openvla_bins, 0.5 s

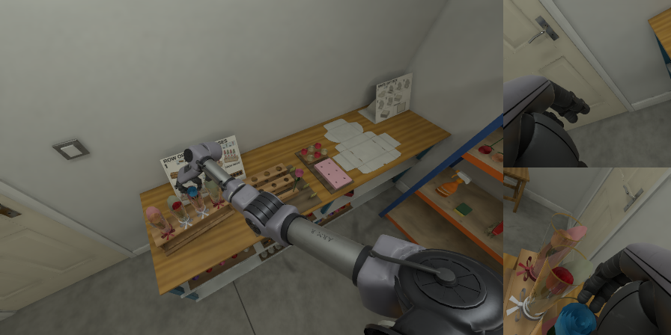R -257 93 824, -2 64 77, -99 12 -12, 38, tips 15 19 124, 23 73 126, 5 72 125, -12 41 59, -27 39 54. L -475 528 464, 0 62 79, 74 53 -41, 96, tips 15 12 123, 26 -105 124, 5 -106 125, -16 -106 122, -40 -102 103. Base. Head -48 52. Camera 1024, 0 -62 -79

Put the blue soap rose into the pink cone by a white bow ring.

128 133 135 128 128 128 61 128 128 128 128 128 128 128 128 128 128 128 128 128 128 128 128 128 128 128 128 128 255 128 128 128 128 128 128 128 128 128 128 128 128 128 128 128 128 128 128 128 128
